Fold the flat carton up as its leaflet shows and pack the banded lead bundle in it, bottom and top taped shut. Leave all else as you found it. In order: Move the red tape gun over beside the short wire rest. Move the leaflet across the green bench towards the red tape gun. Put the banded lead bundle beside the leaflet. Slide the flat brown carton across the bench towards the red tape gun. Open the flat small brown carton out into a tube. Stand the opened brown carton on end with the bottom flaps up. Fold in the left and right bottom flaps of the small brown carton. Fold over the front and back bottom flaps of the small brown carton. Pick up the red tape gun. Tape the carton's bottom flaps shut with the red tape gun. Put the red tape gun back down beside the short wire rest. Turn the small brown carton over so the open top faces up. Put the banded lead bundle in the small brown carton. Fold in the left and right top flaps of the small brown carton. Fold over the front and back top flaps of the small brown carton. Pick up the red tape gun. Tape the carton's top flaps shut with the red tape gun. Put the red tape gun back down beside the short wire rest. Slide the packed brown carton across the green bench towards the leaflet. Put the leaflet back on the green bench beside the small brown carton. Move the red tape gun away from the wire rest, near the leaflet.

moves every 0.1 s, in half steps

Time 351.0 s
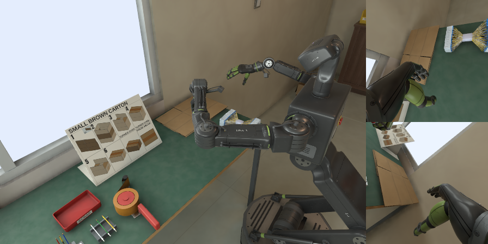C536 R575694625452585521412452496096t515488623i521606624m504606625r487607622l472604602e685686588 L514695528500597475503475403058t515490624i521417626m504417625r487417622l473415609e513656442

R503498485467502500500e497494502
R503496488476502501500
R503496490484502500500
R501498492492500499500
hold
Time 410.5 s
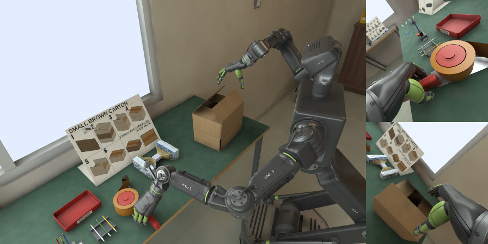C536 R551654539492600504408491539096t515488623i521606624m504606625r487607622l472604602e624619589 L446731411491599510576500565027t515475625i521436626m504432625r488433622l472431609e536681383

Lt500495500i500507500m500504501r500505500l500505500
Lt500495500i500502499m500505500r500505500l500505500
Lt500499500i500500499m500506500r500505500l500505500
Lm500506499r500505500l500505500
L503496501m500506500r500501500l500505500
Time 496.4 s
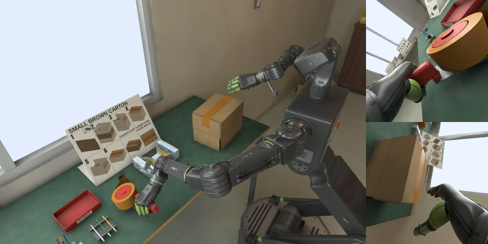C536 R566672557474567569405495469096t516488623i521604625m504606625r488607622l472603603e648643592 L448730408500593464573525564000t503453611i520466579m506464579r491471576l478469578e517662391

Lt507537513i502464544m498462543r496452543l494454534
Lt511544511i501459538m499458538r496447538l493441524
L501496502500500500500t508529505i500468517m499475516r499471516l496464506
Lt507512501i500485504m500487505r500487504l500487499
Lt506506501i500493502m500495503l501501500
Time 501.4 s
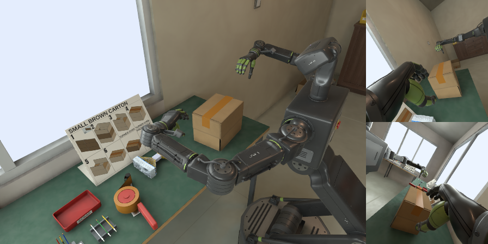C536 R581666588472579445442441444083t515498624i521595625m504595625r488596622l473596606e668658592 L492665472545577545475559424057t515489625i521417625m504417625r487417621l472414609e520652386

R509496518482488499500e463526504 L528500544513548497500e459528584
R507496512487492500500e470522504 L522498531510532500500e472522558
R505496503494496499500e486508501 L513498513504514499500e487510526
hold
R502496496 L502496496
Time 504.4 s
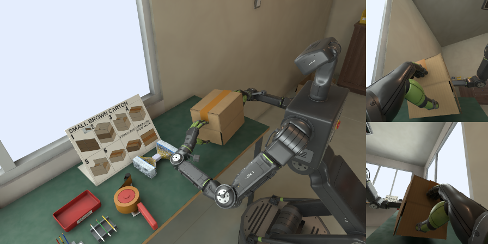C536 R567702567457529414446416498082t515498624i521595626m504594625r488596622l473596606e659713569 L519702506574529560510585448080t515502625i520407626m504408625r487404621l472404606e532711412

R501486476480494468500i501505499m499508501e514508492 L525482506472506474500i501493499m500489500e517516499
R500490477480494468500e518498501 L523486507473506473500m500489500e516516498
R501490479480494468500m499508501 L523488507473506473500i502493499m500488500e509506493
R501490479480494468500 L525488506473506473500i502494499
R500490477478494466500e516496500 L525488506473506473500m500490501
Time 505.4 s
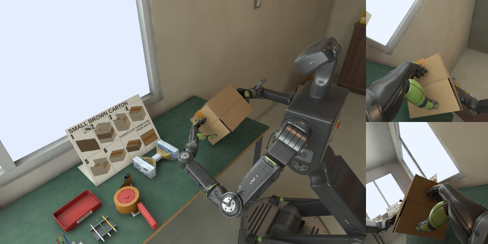C536 R569695565467508406411463528084t515498624i521597625m503595625r488596622l473596606e671710569 L521695505585508553547537420085t515502625i522401625m504404625r487404621l472404606e535710402

R497492480477490467500m499509501 L522490508475508471500i501500500e492488493
R498494481475490469500e507484512 L519492508476510470500e485480491
R496498482476492470500i501501500m500510502e501496504 L520496509476510470500i500501501
R496500482476492470500 L520498509476508470500i499502501
R495502484474490470500m500511501 L520504509476508470500m500489502
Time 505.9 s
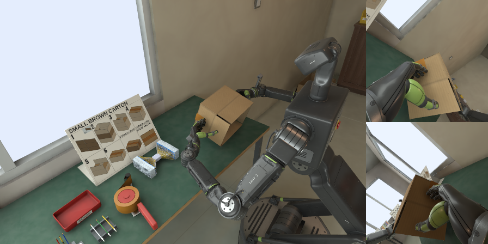C536 R570695566468495405405496532083t515498624i522597625m503593625r488596622l473596606e676706572 L521694506585496553553505415085t515502625i522401625m504405625r487404621l472404606e533705397

R495506484475490471500i500501500m500512501 L517508509478508469500i499503500
R493510485475492471500 L517510512477510467500
R493514485475492471500i499500500m501513501 L517512512477510467500
R492516483472492471500m501514501 L517514512477508467500m500487501
R490512485472492471500 L514512512480508468500
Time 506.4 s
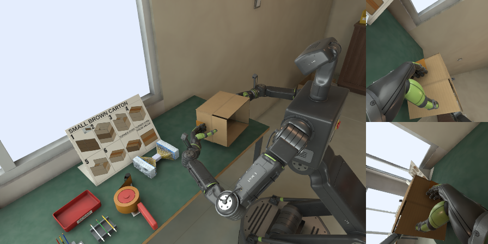C536 R569698567466484407408526530083t515498624i522597625m504594625r488596622l473596606e678701575 L521697507582485555550474417083t515502625i521404625m504406626r487404621l472404606e531700394

R490504487473492473500i499499500m501515500 L514504512480508468500
R490496487473492473500 L514496514480508468500m501487500
R490490487470492472500m501515500 L514488514480506468500m501487500
R489486486472492474500 L514486514478506466500
R487486487472492474500m500512501 L512486516480506465500
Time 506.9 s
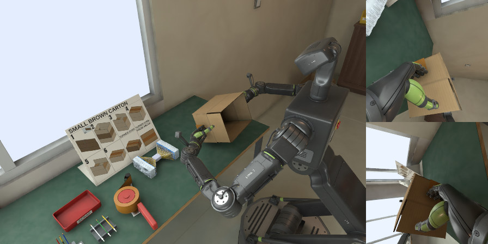C536 R567697569460473412421558519085t515498624i521596625m505598625r488596622l473596606e678695579 L519697508575474560537441428084t515502625i521404625m504403625r487404621l472404606e527694393

R486488488470494472500e482480516 L511486517481506467500e480480516
R486490488470494472500m500511501 L511488517481508467500m500489500
R486490488472494474500m500510501 L512488518481506464500
R486490488470494475500m500509501 L512490518481506464500
R484488487470494475500m500508501 L509490518483506465500m499490501
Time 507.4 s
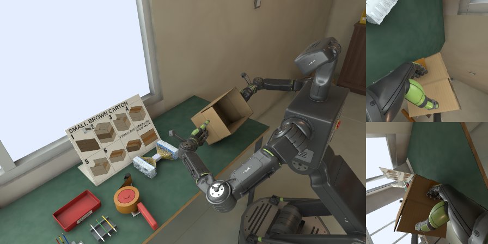C536 R564696572452468419439579505085t515498624i521596625m504599625r488596622l473596606e675689583 L516695511568468566520421442084t515502625i521404625m505402625r487404621l472404606e522688395

R483490488469494474500m500507501 L509490518483504465500m499491501
R484492490469496474500 L511492520481504464500
R483494488470496475500m499507501 L511496520480504465500
R483498488469496476500m499506501 L511500520481504464500m500491501
R483502491467496475500 L509502521481502464500
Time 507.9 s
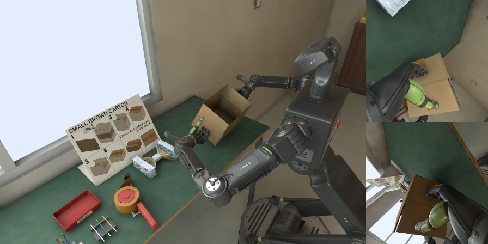C536 R562696574442465426463592486084t515498624i521596625m504597625r488596622l473596606e671686585 L514696513558465574495408461084t515502625i521404625m504403625r487404621l472404606e519684398

R481506489469498474500 L509506521483502465500
R481508489469498474500m500508501 L508508519483502465500
R483512488470498475500 L509512518481502464500
R481516489470500475500 L506514518481502464500
R483532488473500478500m500511501 L508534517485500468500e495512529
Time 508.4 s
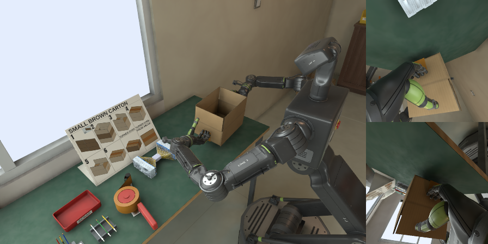C536 R558701577432467434491592463083t515498624i521596625m504594625r488596622l473596606e664686587 L511701516547467582466408482084t515503625i521404625m504404625r487404621l472404606e517684404

R486556486479500486500 L511560517491500476500e501522527
R490552485487500493500m501512501 L514554514498500484500e504528525
R491524482 L516522513m499491501
Rm500513501
hold
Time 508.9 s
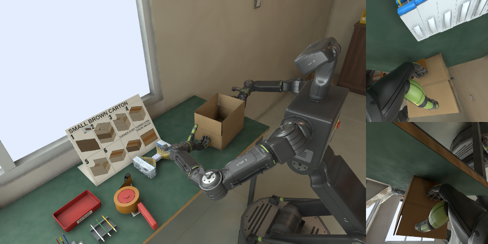C536 R558710577430468436498591458082t515498624i521596625m504593625r488596622l473596606e661689586 L510711516545468583460409487083t515502625i521404625m504405625r487404621l472404606e517687407

Rm500515501
R490494485i501500501m500516501
R503494500m500517500 L500494497m500488501
R522494521m500517500 L482492474
R533476532502502509500m500514499e522484505 L474472457508498504500
R537438537511502520500i499500499m500495499e533470510 L473436450515498516500m501504499
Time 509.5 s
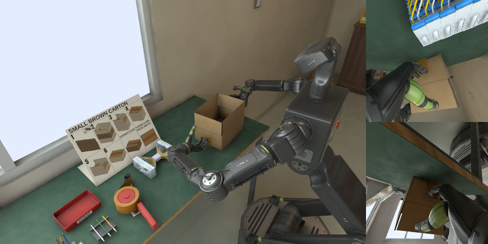C536 R562708581431466436495590457090t515498624i522596626m504609626r488596622l473596606e663688586 L507708511545466583460410484089t515502625i521404625m503394626r487404621l472404606e517686404

R534410527521502529500m500489500 L485410458524500527500m501509499
R528400516527500537500m500488500 L492400468530500535500m500509499
R525406509531498542500 L497406474534500539500
R525416506533498548500 L497416474538502544500
R524434504533496551500 L499436476540504545500
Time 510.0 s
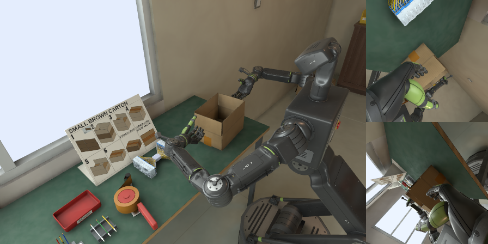C536 R570684585445461426462591480084t515498624i521596625m504596626r488596622l473596606e673681587 L505684502558462572491409459084t515502625i521404625m504404625r487404621l472404606e519679393

R521454504533494551500 L500458477542506543500
R518468504534492552500 L499468480545508544500
R518472504532492554500 L499472480545510544500e510536510
R518472504532492554500e487526493 L502472480544510542500e511542514
R518472504531492552500e481532492 L501472482544508542500
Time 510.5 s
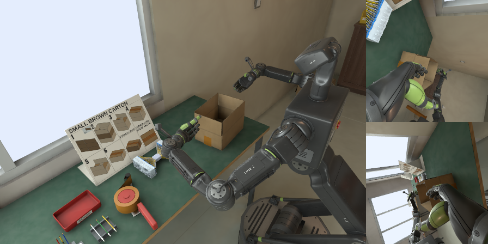C536 R576675586469465412424564501084t515498624i521596625m504596626r488596622l473596606e673685585 L506675496578465552520435426084t515502625i521404625m504404625r487404621l472404606e522685393

R520472502531490552500e473538491 L502470483545508544500e505534522
R520470502533490551500e469530494 L501472482542508543500e505536529
R518472501533492551500 L501474482542508543500e501526530
R517470502534492552500 L501474482542510543500
R514476502534490549500 L499474480542510546500
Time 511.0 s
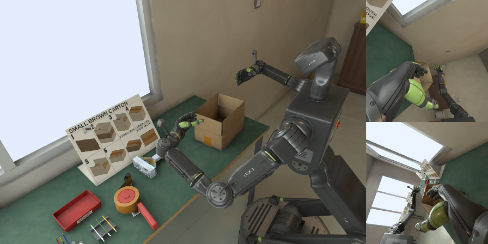C536 R581669587490484402402519507084t515498624i521596625m504596626r488596622l473596606e665691584 L506668491593484534531481407084t515502625i521404625m504404625r487404621l472404606e522692400

R512478503537490547500 L495478481539510549500
R510482503540490547500 L494480482537510550500
R506484501540490547500 L492482483534510549500
R503486500540490545500 L489486483534510549500
R501488502542490543500e467478510 L488490482533510551500
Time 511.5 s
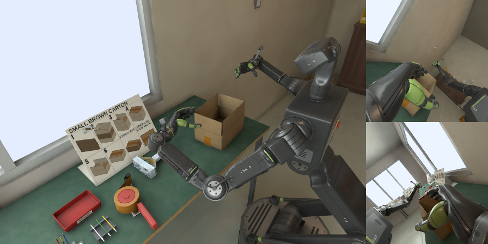C536 R583666588499518402403475496084t515498624i521596625m504596626r488596622l473596606e655690585 L504665486595519526520526406084t515502625i521404625m504404625r487404621l472404606e519692409

R500490500544490542500e474472513 L488492482531510552500
R502492499544490542500e477478510 L489492483531510552500e482472516
R503494500545490544500 L489492483532510554500e483470511
R503494500545490544500 L488494482532510554500e487476513
R503492498545490544500 L488494482531510552500e490480510
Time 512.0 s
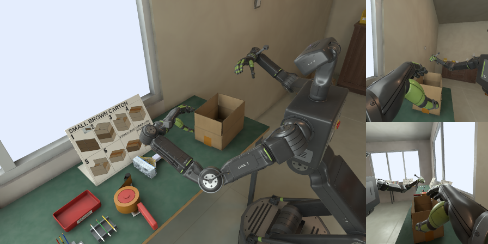C536 R583666589494552415419447474084t515498624i521596625m504596626r488596622l473596606e649684588 L500665482581552528495553416084t515502625i521404625m504404625r487404621l472404606e515685414

R503494498544492542500 L489494483531510552500
R503496498540492537500 L491494482529508549500
R503496498535492534500 L493494485525506541500
R502496499523494523500 L496496488516504526500
L499498496506502511500
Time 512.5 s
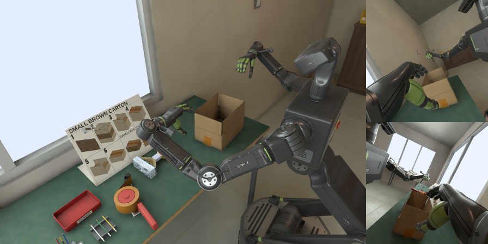C536 R582666590477574437444437447084t515498624i521596625m504596626r488596622l473596606e647683588 L496665478556574539463564432084t515502625i521404625m504404625r487404621l472404606e514683414

R502498499 L502498499
hold
hold
hold
hold
R499498496
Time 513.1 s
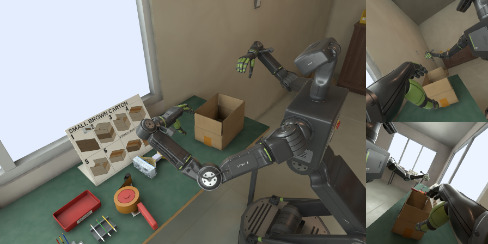C536 R582666590476575438445437445084t515498624i521596625m504596626r488596622l473596606e647683588 L496665478554574539461564433084t515502625i521404625m504404625r487404621l472404606e514682414

L502496499
hold
hold
L484508505484480502500t500499500i500503500m500502500r500503500l500499499
L464518513468460505500t500496500i500505500m500505500r500506500l500506502
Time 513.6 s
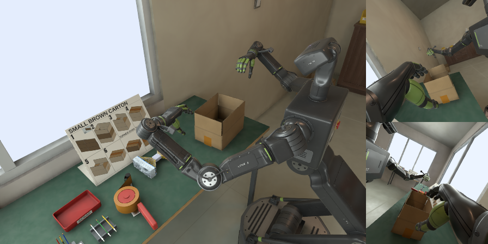C536 R582666590476575438445437446084t515498624i521596625m504596626r488596622l473596606e647683588 L494666478552576539465560428083t515502625i521405625m504404625r487404621l472403606e514682413

L457520516461452505500i500505500m500505500
L458520518461452505500t500496500i500505500m500505500r500505500
L457520519462452507500t500497500m500504500l500502501
L455520518462452507500t500497500
L457520516462452507500i500502500m500501500
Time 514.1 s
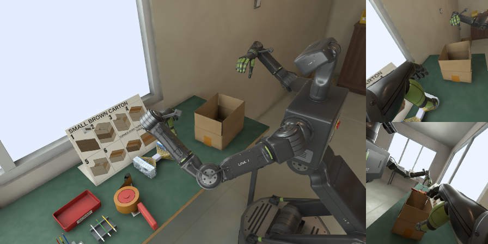C536 R582666590476575438445437445084t515498624i521596625m504596626r488596622l473596606e647683588 L480673483531592524505524403070t515496625i521412625m504411625r487411621l472410609e513676409

L457520516462452507500t500491500i500505500m500502500
L457522516462450507500t500498500i500501500m500501500
L457524519462450507500i500498500
L452534523462452507500t500503500m500499500
L446546528462454507500
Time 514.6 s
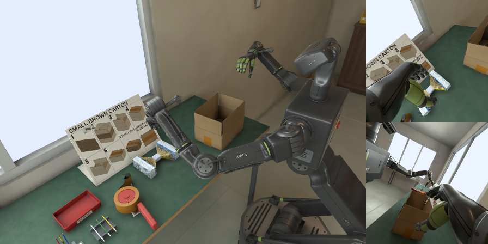C536 R582666590476575438445437445084t515498624i521596625m504596626r488596622l473596606e647683588 L468680487521598504544494410066t515493625i521412625m504412625r487411621l472410609e510670415

L443562528464456506500
L443572525467460506500
L455566520474468506500
L468552518481478505500
L485528510490488503500
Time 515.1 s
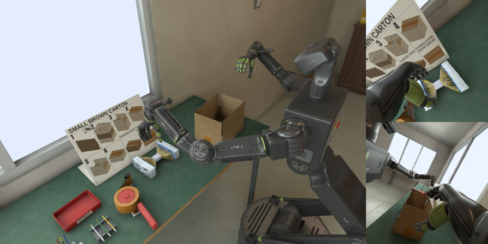C536 R582666590476575438445437445084t515498624i521596625m504596626r488596622l473596606e647683588 L454698493519597483571474435067t515494625i521412625m504412625r487411621l472410609e509668430

hold
hold
hold
hold
hold
L500500500
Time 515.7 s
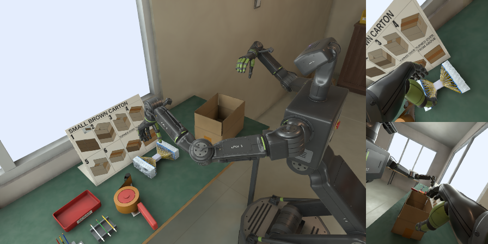C536 R582666590476575438445437446084t515498624i521596625m504596626r488596622l473596606e647683588 L453698493519597482572474436067t515494625i521412625m504412625r487411621l472410609e509668431

hold
hold
hold
L503532500
L503564500e504526492
L501578502
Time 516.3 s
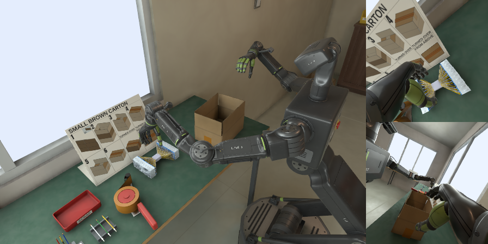C536 R582666590476574438445437446084t515498624i521596625m504596626r488596622l473596606e647683588 L454704494519597482572474436067t515494625i521412625m504412625r487411621l472410609e509671431

L501574502
L504576502
L503574500
L503560500
L504542499
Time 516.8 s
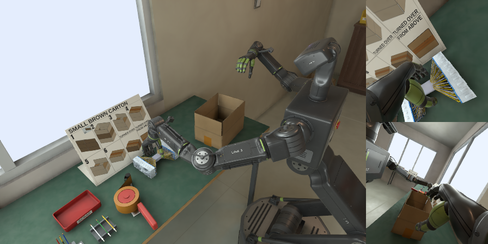C536 R582666590476575438445437446084t515498624i521596625m504596626r488596622l473596606e647683588 L454726494519596482572474436067t515494625i521412625m504412625r487411621l472410609e512680430

L503522498
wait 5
L502496499
hold
hold
hold
Lt500497500i500505500m500505500r500505500l500507501
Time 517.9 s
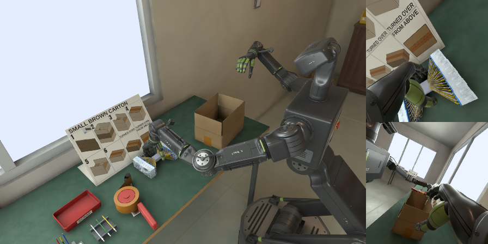C536 R582666590476574438445437446084t515498624i521596625m504596626r488596622l473596606e647683588 L454729494519597482572474436067t515494625i521412625m504412625r487411621l472410609e512681430

hold
Lt500497500i500505500m500505500r500505500l500506500
Lt500497500i500505500m500505500r500505500l500504500
Lt500497500i500505500m500505500r500505500l500504500
Lt500497500i500505500m500505500r500505500l500505500
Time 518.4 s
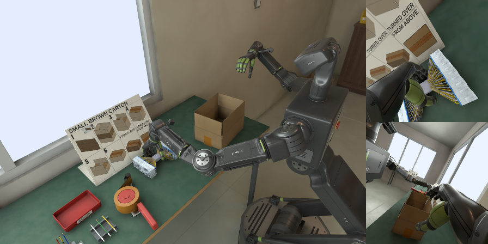C536 R582666590476574438445437446084t515498624i521596625m504596626r488596622l473596606e647683588 L454729494519597482572474436057t515490625i521419625m504418625r487418621l472418609e512681430

Lt500497500i500505500m500505500r500505500l500499500
Lt500496500i500505500m500505500r500505500l500498500
Lt500496500i500505500m500505500r500505500
Lt500495500i500505500m500505500r500505500
Lt500495500i500505500m500505500r500505500
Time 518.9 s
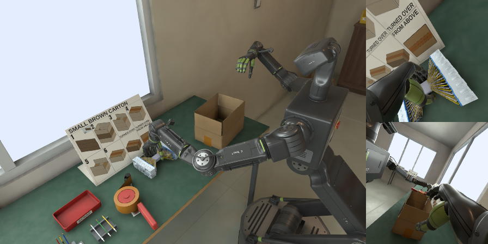C536 R582666590476575438445437446084t515498624i521596625m504596626r488596622l473596606e647683588 L454729494519597482572474436043t515485625i521427625m504427625r487427621l473418609e512681430

Lt500495500i500505500m500505500r500505500
Lt500495500i500505500m500505500r500505500
Lt500495500i500502500m500505500r500505500
Lt500494500i500499500m500502500r500505500
Lt500493498i500504499r500505500
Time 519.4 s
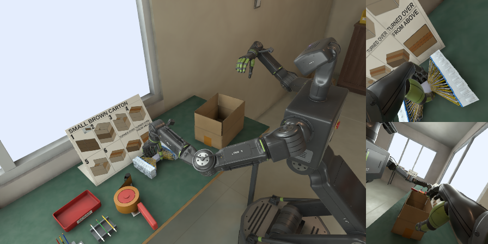C536 R582666590476574438445437446084t515498624i521596625m504596626r488596622l473596606e647683588 L454729494519597482572474436033t515479625i521431625m504432626r487434622l472418609e512681430

Lt501482495i500510498m500504498r500502499
Lt502471491i500515496m500508497r501505499l500501500
Lt502470490i499515495r501505498
Lt502469490i499516495m501509497
Lt502470490l500501500
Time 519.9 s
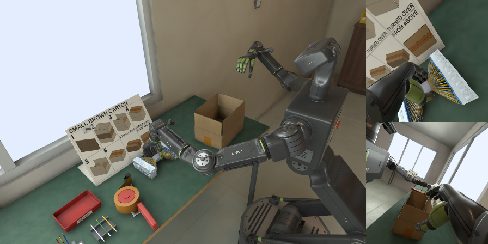C536 R582666590476574438445437446084t515498624i521596625m504596626r488596622l473596606e647683588 L454729494519597483572474435029t516477624i521434625m504433625r488434622l472419609e512681430

Lr500504499
Lm500509497
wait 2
L504452492
L508408488
L515384490
R503498498 L525386496
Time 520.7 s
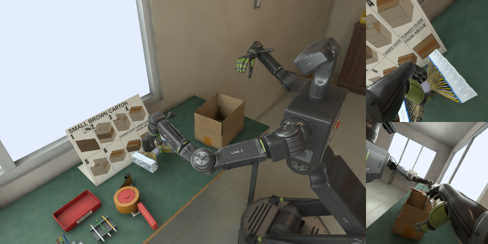C536 R582666590476575438445437445084t515498624i521596625m504596626r488596622l473596606e647683588 L456714493519597483572474436029t516476624i521433625m504433625r487434622l472420609e510676427

L531388501e492456496
L539394507e493456501
L546398510500498500500
L550398511t500472491r501505498l500501500
L556402516
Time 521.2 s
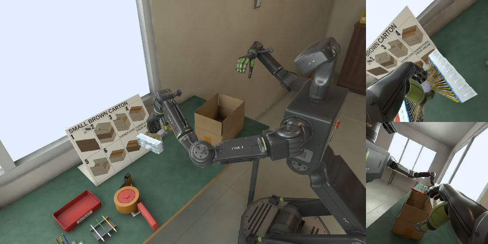C536 R582666590476574438445437446084t515498624i521596625m504596626r488596622l473596606e647683588 L466686495519597483573475436028t516476624i521433625m504433625r487434622l472420609e508665427

L564414523499498498500
L572428532e500466528
L578442540500498500500e499456524
Re496500501 L583454549e500450523
L588464556500498500500e504448528
